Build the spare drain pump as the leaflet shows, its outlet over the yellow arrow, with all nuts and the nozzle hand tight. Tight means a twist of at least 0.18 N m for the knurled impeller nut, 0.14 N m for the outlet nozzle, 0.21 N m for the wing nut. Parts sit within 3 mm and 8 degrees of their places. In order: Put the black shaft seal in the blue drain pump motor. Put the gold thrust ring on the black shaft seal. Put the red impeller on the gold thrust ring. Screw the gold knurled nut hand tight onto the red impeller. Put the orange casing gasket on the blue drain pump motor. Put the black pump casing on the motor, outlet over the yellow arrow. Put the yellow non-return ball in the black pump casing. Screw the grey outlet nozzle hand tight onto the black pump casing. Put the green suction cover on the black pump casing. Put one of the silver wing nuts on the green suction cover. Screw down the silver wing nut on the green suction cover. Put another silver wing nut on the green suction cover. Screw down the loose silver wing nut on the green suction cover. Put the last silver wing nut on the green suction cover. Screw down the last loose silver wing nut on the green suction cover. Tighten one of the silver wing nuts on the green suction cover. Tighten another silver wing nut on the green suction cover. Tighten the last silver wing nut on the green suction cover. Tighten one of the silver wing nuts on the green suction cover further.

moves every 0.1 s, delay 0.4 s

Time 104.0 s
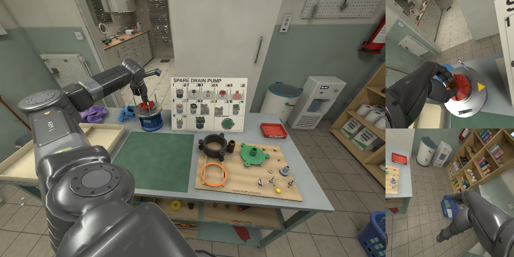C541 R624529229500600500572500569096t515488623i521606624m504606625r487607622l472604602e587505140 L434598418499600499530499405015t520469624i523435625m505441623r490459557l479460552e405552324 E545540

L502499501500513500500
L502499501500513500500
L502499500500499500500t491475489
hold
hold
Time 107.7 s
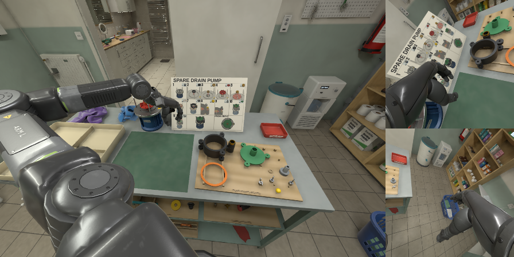C541 R623529229500600500572500569096t515488623i521606624m504606625r487607622l472604602e587505140 L478600371500600502420501440038t516480624i524427625m506427625r490459566l479461560e395546312 E545540

L539517463500524499500
L537517464500523499500
L536517464500523500500
L536518463500523500500
L536519464500523499500e534521525
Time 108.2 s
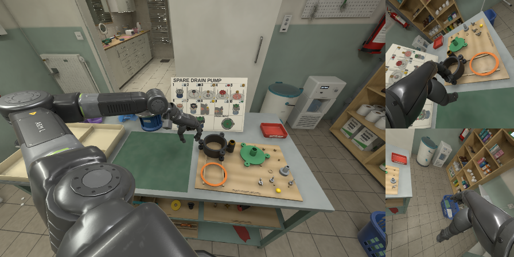C541 R623529229500600500572500569096t515488623i521606624m504606625r487607622l472604602e587505140 L500610348501600502401501483038t516480624i524427625m506427625r490459566l479461560e403551323 E545540

L525522474500516499500e528514518
L513523486500507500500e515511509
L504516496e506507503
hold
hold
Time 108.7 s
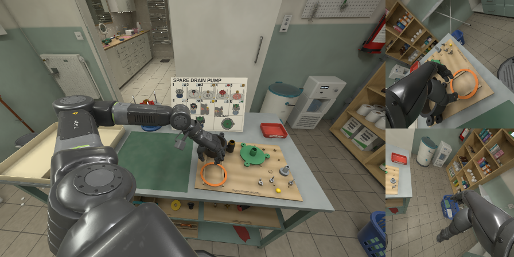C541 R623529229500600500572500569096t515488623i521606624m504606625r487607622l472604602e587505140 L516619330502600501402502522038t516480624i524427625m506427625r490459566l479461560e416560333 E545540

L500499500
hold
Lt499504500i500494500m500498500r500500501
Lt499520501i500478498m500485500r499500511l501501503
Lt499539495i498458491m500469497r497485536l500497524
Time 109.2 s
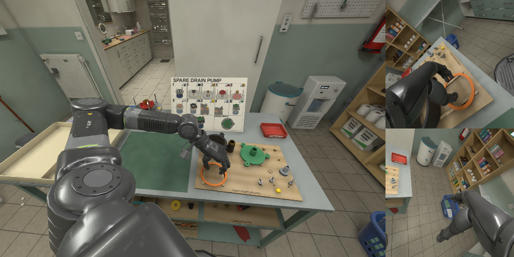C541 R623529229500600500572500569096t515488623i521606624m504606625r487607622l472604602e587505140 L520626326502600501404502528038t516480624i524427625m506427625r490459566l479461560e420563336 E545540

Lt498546486i497458486m499454488r496444547l495469544
Lt500537482i497466484m498459484r496416528l490428531
Lt499520486r498431506l490421502
Lt502507493i500491494m499488492r502465492l493446482
Lt501503497r502486493l500478483
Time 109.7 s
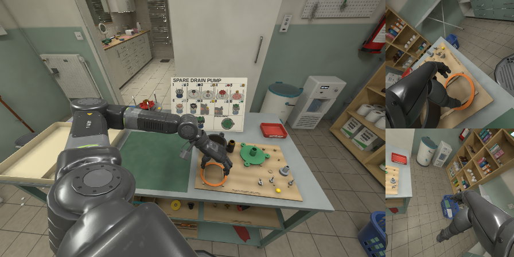C541 R623529229500600500572500569096t515488623i521606624m504606625r487607622l472604602e586505140 L520626326502600501404502528096t514515621i522388618m506397622r488445603l478458586e420563336 E545540

Lt501499501i500502502m500501502r502498500l503499499
L501507501t500493506i500508507m500508507r500502503l504503503
L501517501t500490508m500507506r500503503l502503503
L501520501t500493505i500505503m500502501r500504503l501502502
L501517500t500500501i500503502m500502502r500503503
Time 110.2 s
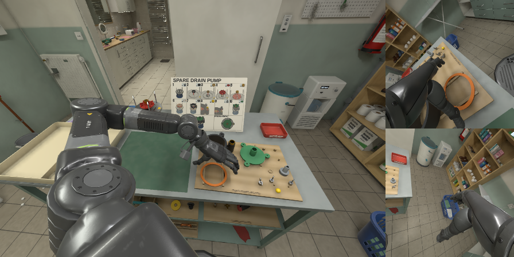C541 R623529229500600500572500569096t515488623i521606624m504606625r487607622l472604602e586505140 L520626326502600501404502528096t515536607i521370607m504370608r487373607l469377586e420563336 E545540

L500513500t500501500i500504504m500505504r500505504l501503503
L500509500t500499500i500504503m500505504l500503503
L499505500t500497501l500502502
Lt500497502i500502501
Lt500492504i500505502m500503501
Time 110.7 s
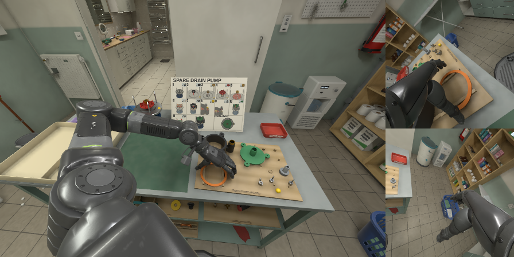C541 R623529229500600500572500569096t515488623i521606624m504606625r487607622l472604602e586505140 L520634326502600501404502528096t515528614i521379614m504377614r488378612l472382591e421566336 E545540

L501499501t500499501i500499500m499500500
Li500499499
Lm500499500
Lt500501499
hold
